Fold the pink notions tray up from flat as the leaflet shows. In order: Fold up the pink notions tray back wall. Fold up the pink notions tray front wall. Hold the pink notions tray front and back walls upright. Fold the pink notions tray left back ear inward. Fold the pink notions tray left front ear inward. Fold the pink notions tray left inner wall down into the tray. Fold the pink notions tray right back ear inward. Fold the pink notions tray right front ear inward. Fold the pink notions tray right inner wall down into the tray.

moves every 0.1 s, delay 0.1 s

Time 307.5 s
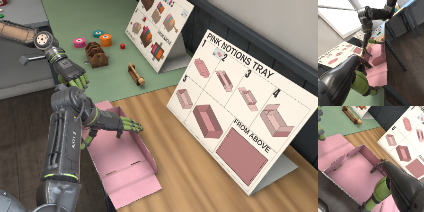C539 R458655398493600494579509561096t516462606i519587624m504652603r482646597l469625583e446622309 L428648441527592473435538566042t515492624i515414625m506457575r490460566l478461560e329600486

Rm500501499r500502497
L499499499
Rm501502499r500499501
hold
L500499498
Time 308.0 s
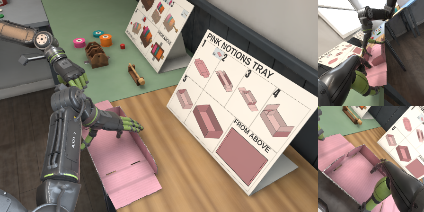C539 R458655398493600494579509561096t516462606i519587624m504654601r482646596l469625583e446622309 L427648441527592473435538566042t515492624i515414625m506457575r490460566l478461560e328600486

Rm500499501
Rm500498502 L499501500499499499500t500493500i500509500
L495506503494495494500t500489500i500512500
L491513505491492491500t500489500
L491518504492494491500t500497500
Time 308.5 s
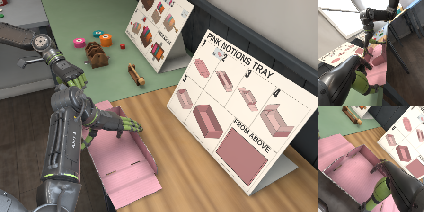C539 R458655398493600494579509561096t516462606i519587624m504653602r482645597l469625583e446622309 L426650441533589469435545561030t515485625i515423625m506457575r490460566l478461560e326601485

L495520501494497493500t500498500
L499521498t500501500i500501500
L502519495499500499500t500492499i501510499m500500498r500500498l501500498
L505510491t500498500i500501500m500500499r500500499l501500500
L506503488i500498500
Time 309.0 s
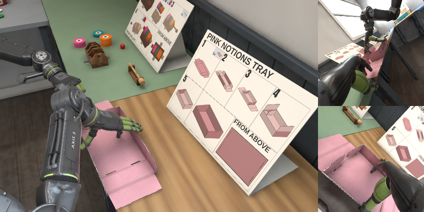C539 R458655398493600494579509561096t516462606i519587624m504653602r482645597l469625583e446622309 L425660441542583464437555554020t515479624i516431625m506457574r490460565l479461559e320610479

L506498486r500500501
L506494487
L504487491501500501500
L503480495502500502500
L504471494503500503500e508475515
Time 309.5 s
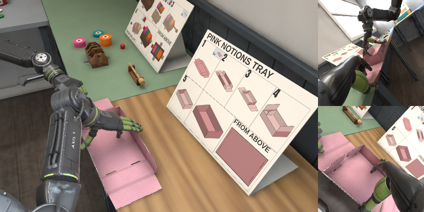C539 R458655398493600494579509561096t516462606i519587624m504653602r482645597l469625583e446622309 L428657435541584465436554555024t515480625i515426625m506457574r490460566l479461560e323611480

L507466490503500503500e513472516
L513464483504500504500e521475514
L518467476504500505500
L522472471503500505500
L522480468502500504500
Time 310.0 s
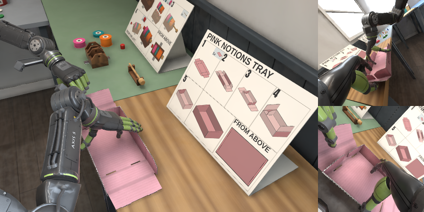C539 R458655398493600494579509561096t516462606i519587624m504653602r482645597l469625583e446622309 L434640427534589470433545558025t515481625i515426625m506457574r490460566l479461560e333599487

L520488470t500498499
L516493474
L509497485
hold
hold
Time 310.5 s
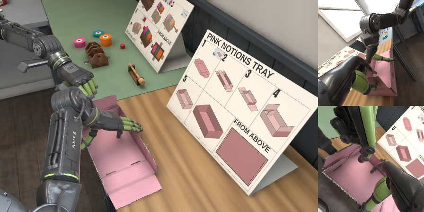C539 R458655398493600494579509561096t516462606i519587624m504653602r482645597l469625583e446622309 L442636416532590472431543559024t515480624i515426625m506457574r490460566l479461560e348602485

L490497518501504500500
R501504498 L483495536501508500500t500499500
L482496548500510500500m500500501
L484501552500511500500t500500501
L487509552500512500500
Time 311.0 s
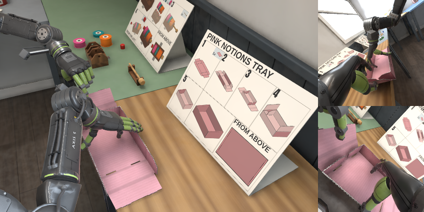C539 R458655398493600494579509561096t517462606i519587624m504653602r482645597l469625583e446622309 L436635432528591469438542567023t515479624i515426625m506457574r490460566l479461560e339597488

L490517548499512500500
L496526536499511500500
L502532522500510500500
L507530504501509500500
L511523489501509501500
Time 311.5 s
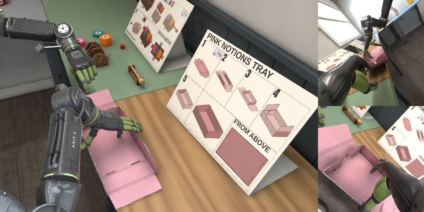C539 R458655398493600494579509561096t517462606i519587624m504653602r482645597l469625583e446622309 L433647451522590463453544577024t515480625i515426625m506457574r490460566l479461560e339602486

L512506481
L512491479
L511483477
L512481475i500501500e512495501
L513483474e514496500
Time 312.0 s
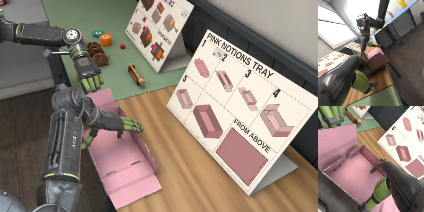C539 R458655398493600494579509561096t517462606i519587624m504653602r482645597l469625583e446622309 L439647440519590462458543580023t515480625i515426625m506457574r490460566l479461560e348606483

R500505499 L513487474e514499498
L512493476e514502496
R500506498 L511498479i499499501e513503495
L509503481501500500500
L508506482504500501500
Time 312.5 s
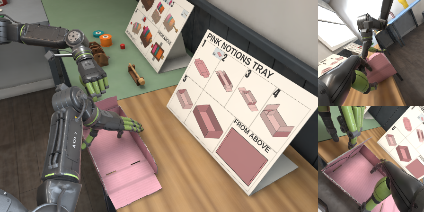C539 R459655398493600494579509561096t517462606i519587624m504653602r482645597l469625583e446622309 L446643428519591462458542580022t515480625i515428625m506457574r490460566l479461560e355606482

Rm500501499 L506509484507500503500
L505511487510500505500i499495500
Rm500502498 L503512490514500507500i499495500
Rm500501499 L501512495517500509500
Rm500500501 L500510499518500510500
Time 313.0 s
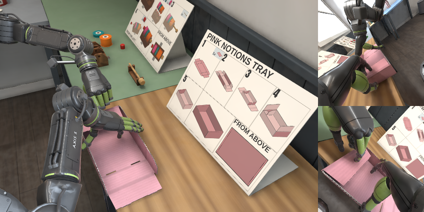C539 R459655398493600494579509561096t517462606i519587624m504654601r482645597l469625583e446622309 L448649423510597479455523586024t515480625i514425626m506457575r490460566l479461560e364604480

L499508501519500509500
L498506502517500508500i501501500
Rm500499500 L498504502513500507500e516487497
Rm500503496 L499502501508500504500i501503500
Rm500504493 L499500500
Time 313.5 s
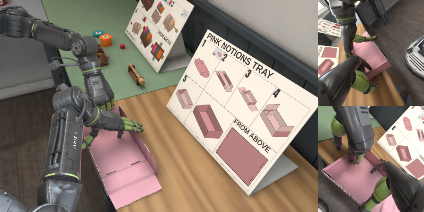C539 R459655398493600494579509561096t517462606i519587624m504654601r482645597l469625583e446622309 L448652424496600507454491588025t515480625i515423626m506457575r490460566l479461560e374597479

Rm500500499 Li500504499
hold
Rm500501499 Li501505499
hold
Li501505500
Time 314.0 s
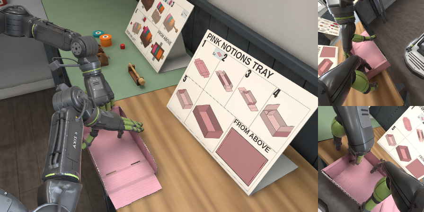C539 R459655398493600494579509561096t517462606i519587624m504656599r482645597l469625583e446622309 L447653424495600509454490588024t515480625i515424625m506457575r490460566l479461560e375596478

Rm501500500
Rm500498503 Li500505500
Rm500497503 L500500499501500501500t500494500i500501500
L502502496504500502500i500499500
L503503494506500503500t500494500
Rm500498502 L502502495t500495500
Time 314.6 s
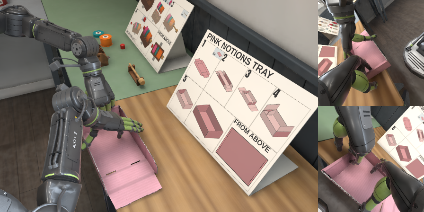C539 R459655398493600494579509561096t517462606i519587624m504655600r482645597l469625583e446622309 L448653424494599511454487588020t515476625i515425625m506457575r490460566l479461560e377596478

L501501498502500501500t500495500
L500501499t500495500
Lt500495500
Lt500495500
Lt500495500
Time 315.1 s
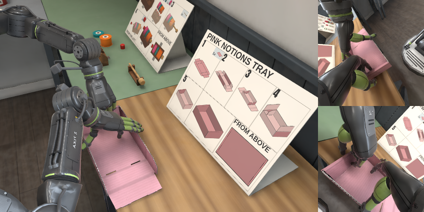C539 R459655398493600494579509561096t517462606i519587624m504653602r482645597l469625583e446622309 L448654423492599515454483587013t515469625i515424625m506457574r490460566l479461560e379596476

Lt500495500
Lt500495500
Lt500495500
Lt500495500
Lt500498499i500502500
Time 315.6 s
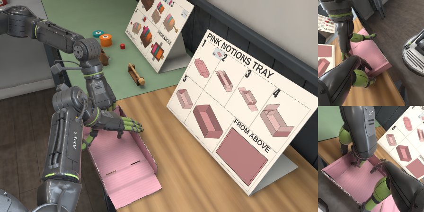C539 R459655398493600494579509561096t517462606i519587624m504653602r482645597l469625583e446622309 L448654423492599515454483587006t515461625i515424625m506457574r490460566l479461560e380596476

Lt500493497i501508499m500499499r500500499l500500499
L499499499t500493497i501510499m500499498r500500498l500500498
Lt501490496i501511498m500500498r500500497l500500497
Lt501489496m500500498
L500498499t502488496i501508498m500500498r500499498l500500498
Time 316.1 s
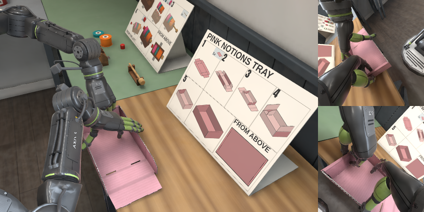C539 R459655398493600494579509561096t517462606i519587624m504653602r482645597l469625583e446622309 L448654423492599515454483587001t515459624i516429625m506456572r490460564l479461558e379596476

Lt502488495i501509498
Lt502487495i501510498r500499499
L500497498t502485495i501512498m500500499r500500499
Lt501485494i501513497l500499499
Lt502483493i502514497m500500499r500500499
Lt502481492i502515496m500500499
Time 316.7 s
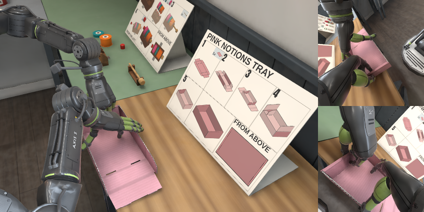C539 R459655398493600494579509561096t517462606i519587624m504653602r482645597l469625583e446622309 L448653423492599515454483587000t515458624i515430625m507456569r490459562l478460556e379596476

L500497499t503480492i502516496r500499499
Lt503479491i502517495m500500499
L500497498t503478491i502518495l501500499
Lt503478490i503519495m500500499r500500499
Lt503477489i503520494
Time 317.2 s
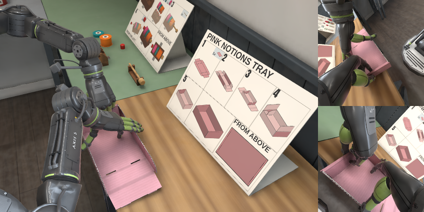C539 R459655398493600494579509561096t517462606i519587624m504653602r482645597l469625583e446622309 L448653423492599515454483587000t516457624i515431625m507456568r490458561l479460555e379595476

L500498498t503475488i502521494m500500499l500500499
L500497498
Lt503474487i502522493m500500499r499500499
Lt505472486i504522492
L500497497t505472486
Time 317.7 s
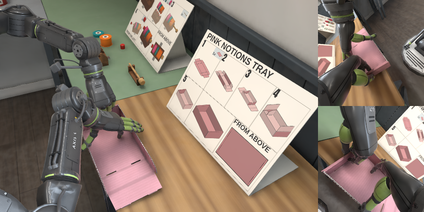C539 R459655398493600494579509561096t516462606i519587624m504653602r482645597l469625583e446622309 L448653423492599515454483587000t515454623i515438624m507456567r490459560l479460554e379595476

Lt505471485i504520492m500500499r500499499l500500499
L500496497t505470485
Lt505470483i503522491
L499496497t505469482i503523490r500500499
Lt505468481i503524489
Li503526489m500499499l500499499
L500496496t502467480i498527487
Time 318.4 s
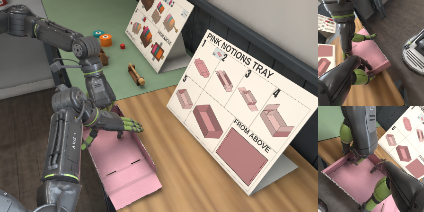C539 R459655398493600494579509561096t516462606i519587624m504653602r482645597l469625583e446622309 L448652424492599515454483587000t518453624i522437624m507456566r490458558l478460553e379595477

Lt502465479i498528487r500499499
Lt506465478i503528486
hold
Lt507463476i504530485m500500499
hold
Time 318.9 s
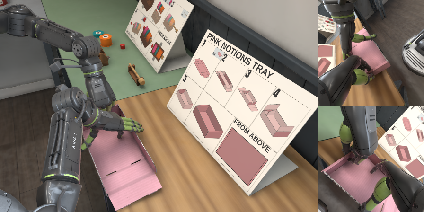C539 R459655398494600495579508561096t516462606i519587624m504653602r482645597l469626582e446622309 L448652423492599515454483587000t515452623i516437624m507455564r490457557l478459552e379595476

R498505498m500499501r501499501 L500497498t508466479i505527487m500500499r500500499l501500499
R496505498501501499500 L500499497499502499500t507473486i503521492m500500499
R494504497500503499500m501499501 L500500497498503499500t505480490i501514495r500499498
R492504497500504500500m501499501r500499501 L499501497499504499500t505484493i501509497
R492504498501504500500t501500500 L499502498500504500500t504487495i500506499
R493503498501504499500 L499502499500504500500t504490496i500504499
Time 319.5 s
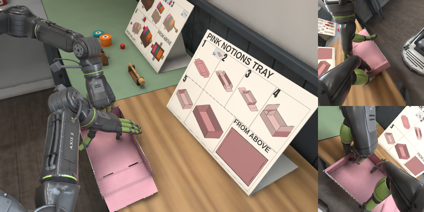C539 R457655397493600495582508557096t515462606i519587624m504652602r482644598l469626582e445623309 L448653423494599514458485590000t515453623i515436624m507455563r490457556l479459551e379596476

R494503499501503499500 L499504500499504500500t504492497i500502500
R496503500500502500500m500499502r500499501 L499506500498502500500t504493497
R497501500501501499500 L499508501497500499500t504494498i500502500
R496495500503500495500 L498509501496500499500t503494498
R494487499505500492500m499500500 L497509501496500499500t502495498i500501499
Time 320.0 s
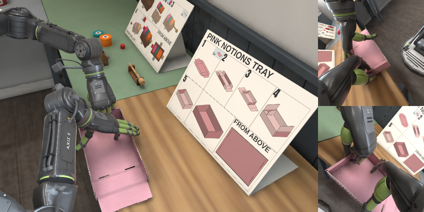C539 R456655396494600496584507554096t514462606i519587624m504652603r482643599l469625583e444624310 L449654423496599510461489592000t517453624i515435625m507455563r490457556l479459551e379597476

R494478499505501491500m500501498 L497508500497500499500t501494498
R498473497504498493500m500502498 L497508500t501495498r500501500
R507476491500487499500 L497508500499500501500i500500501
R516481486496478504500e517474476 Lt501494498r500500501
R520482484494475507500 Lt499494498i501502500m500500502l500500501
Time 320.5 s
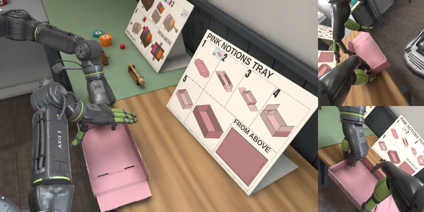C539 R456644394502600500577498564096t516462606i519587624m504654602r482643599l469625583e446621306 L449655423498600505462494592000t517454624i515435624m507455561r490457556l479459551e377599476

R517483486495478506500m500501499 Lt498494498
R509489493497487504500 Lm500501503
Rm500501499
Rm500501498
Lt500493498r500501500
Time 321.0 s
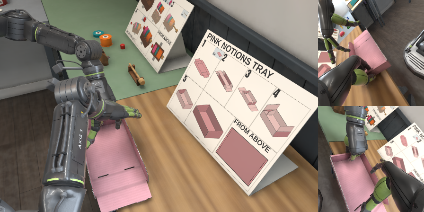C539 R462639389496600493557508582096t516462606i519587624m504655600r482643599l469625583e452611299 L449655422498600505462494592000t516455624i516436624m507455561r490457557l478459552e377599476

hold
Rm500501498
R499499499m500501498
Rm500501498
Rm500501498
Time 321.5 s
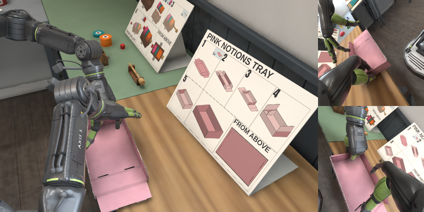C539 R462639389496600494558508581096t516462606i519587624m504652605r482643599l469625583e452611299 L449655422498600505462494592000t517455624i516436624m507455561r490458557l478459552e377599476

Rm500501498 Li499500500
Rm500501498
Rm500502498
R499499500t500501501i500501500m500499501 Lt499494498i501501500
Rt500507506i499507501m499471519r501487510l500497504
Rt500515512i498513501m499425518r503443520l502475518
Rt500521514i497515499m501402485r506406494l506433514
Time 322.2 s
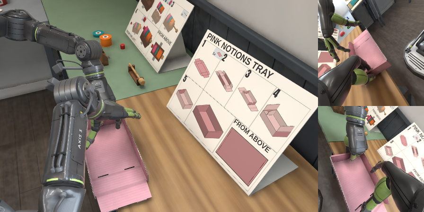C539 R462639389496600493558508581096t516466610i518592625m504634619r483635605l469623586e452611299 L449655422498600505462494592000t516455625i516436625m507455561r490458557l478459552e377599476

Rt500519511i497511498m503425450r506415462l509420483
Rr504454452l507442458
Rl503478462
Rt499502501m500500493r501499488l501497486
Rr500500494l501500495
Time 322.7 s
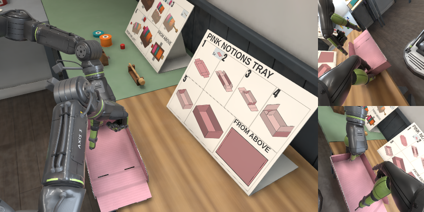C539 R462638389496600494558508581072t516488623i515606624m506544576r490540571l478538562e452611299 L449655422498600505462494592000t516455625i516436625m507455561r490458557l478459552e377599476

hold
R500499499t500503501i500495502 Lt500494498
R508499490499492500500t500513501i500483502 L497505500501501501500t500497499m500500501
R519500477497481501500t500513501 L498500498501502501500t500501500i500499500
R526500468496475501500t500512500i500488500 L499489497502502501500t500503500i500497500
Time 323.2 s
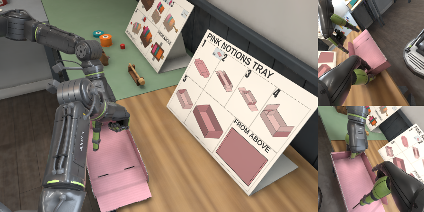C539 R464639386496600492550509586059t515496625i515595626m506544575r490540566l479539560e452610297 L449655422498600506463494593000t516455625i516436625m507455562r490458557l478459552e377599476

R526498467496474501500t500509500i500498500 L500474497503501502500t500505500i500495500
R526497467496474501500i500497500 L502465494504500502500t499517500i499491500m500501504r500500502l500501502
R527497469496474501500t500507500i500494500m500499499r500500499 L503467489504500502500t499516500i499495501m500502507l501502503
R529499474497474501500t500501500i500501500r500500499 L507479480504500502500i499500501m500501509r500502506l501503504e522486489
R530502481499473501500t500508500i500494500 L512495469504500502500i500505501r500501504l501501505e528492481
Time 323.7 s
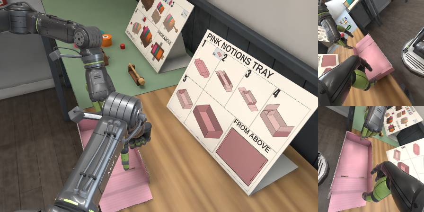C539 R479638369500599483505517598041t515508625i515585626m506544574r490540566l479539560e453602285 L450641419495599512464487592013t516471625i515428625m507457567r490458559l479460554e382593476

R532506486499473500500t500499500i500501500r500500501 L513514465503500501500m499499505r499500504l500500504
R534508488499474500500m500500501 L511529467m499500502r500500502
R526509493500481500500 L506534477m500500502r500500502l500500502
R516510498 L503531487m500500501
R506507501 L500524495r500500502
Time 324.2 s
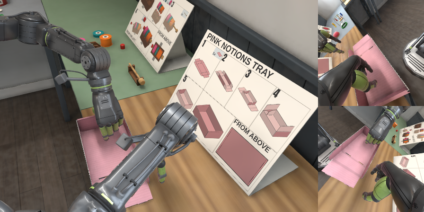C539 R496643362505599484464517592041t515508624i515585626m506543574r490540566l479539560e456599293 L456653403493599515464483592014t515473624i515432626m506457573r490459564l479461559e393596465

L499519498r500501501
L499512500r500501501
Li499495501
Lt500501500i499492502
Li498490502
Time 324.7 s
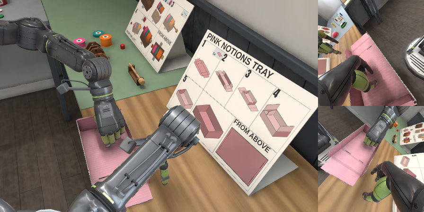C539 R497644362506599484464517592041t515508624i515586626m506543575r490540566l479539560e457600295 L457658401494599514464485592010t515473625i516439624m506457574r490460566l479461560e394600462

R500499501 Li498489502
Li498488502
R500502500 Li498487503
R500510498 L497509505i498486503
R499516497 Li498485503
R496517497 Li497484503
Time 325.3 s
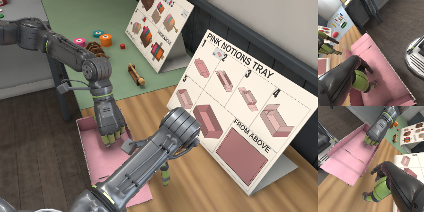C539 R497646362506598484464517592041t515508624i515586626m506543575r490540566l479539560e456600295 L457658401494599514464485592012t515474625i516438624m506456574r490460566l479461560e394600462

R491515496 Li497483503
R483507494500499499500 Li497482503
R475501493 Li497481503
R470497497500500500500 Li497480503
R469497505
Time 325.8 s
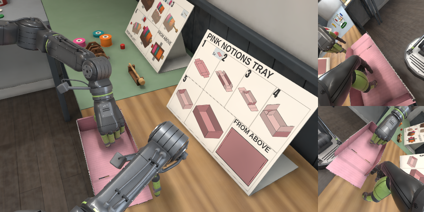C539 R490652359507598484464518591042t515508624i515586626m506543575r490540566l479539560e453604289 L457657401494599514464485592012t515474624i516437624m506456574r490460566l479461560e394600462

R473498514e498501497 Li496479503
R479499520 Li496478503
R486500526 Li496478502
R493501528 Li496477502
R501501527 Li496476501
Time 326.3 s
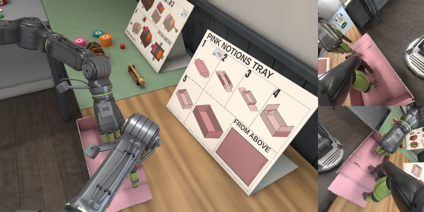C539 R477651367507598484464518592041t515508624i515585626m506543575r490540566l479539560e452605289 L457657402494599514464485592013t515474624i515436625m506456574r490460566l479461560e393599462

R507501524i500501499
R512501519 Li496475501
R508500511 Li496475501
R489499493i500501500 Li496474501
R473497476
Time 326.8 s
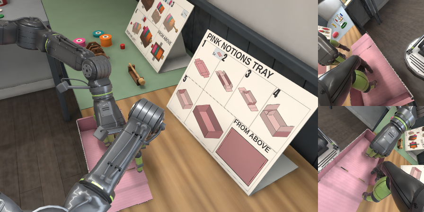C539 R480652378507598483464518591042t515508624i515586625m506543575r490540566l479539560e455606300 L457657402494599513464485592013t515474624i515435625m506456574r490460566l479461560e393599462

R473493461 Li496473501
R479488454
R480480450i500499500 Li496473500
R475476453 Li496472500
R467483461
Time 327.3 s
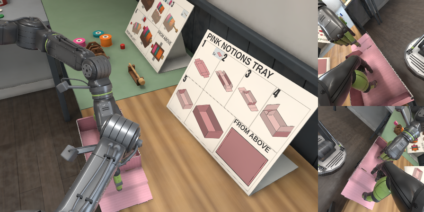C539 R467647358508598484464518592042t515508624i515586625m506543575r490540566l479539560e448603277 L457657402494599513464485592014t515474624i515435625m506456574r490460566l479461560e393599463

R464496471e480481464 Li496472501
R470511482
R483520491499500501500 Li496472501
R496522498498500500500 Li496471500
R508518504497500499500
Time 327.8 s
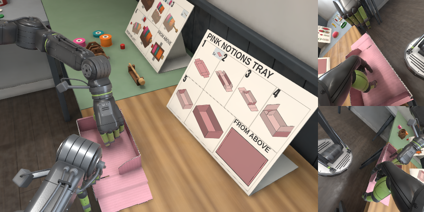C539 R452647344507598483464518591042t515508624i515586625m506543575r490540566l479539560e439596261 L457657402494599514464485592014t515474624i515433625m506456574r490460566l479461560e393599463

R519510508
R526502512499500500500
R525498518 Li495472501
R519498524
R512498529 Li495473501
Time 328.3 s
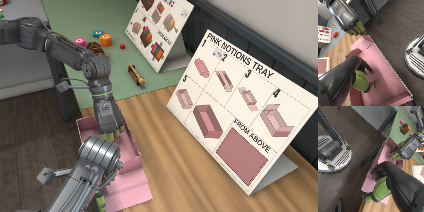C539 R461652349508598481464521591042t515508624i515586625m506543575r490540566l479539560e443602269 L457657402494599514464485592014t515474624i515433625m506456574r490460566l479461560e393599463

R503499531
R494500529i500501501
R488500525 Li496472500
R482500519
R480500512 Li496471500
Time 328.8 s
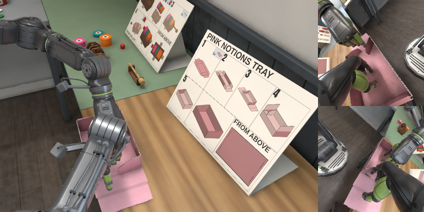C539 R461651364508598480464521591042t515508624i515586626m506543575r490540566l479539560e449607282 L457657402494599514464485592014t515474624i515434625m506457574r490460566l479461560e393599463

R479500505
R488500501
R513500502502500501500i500500499 Li495471500
R534500501505500502500i500501499
R542499490508502503500
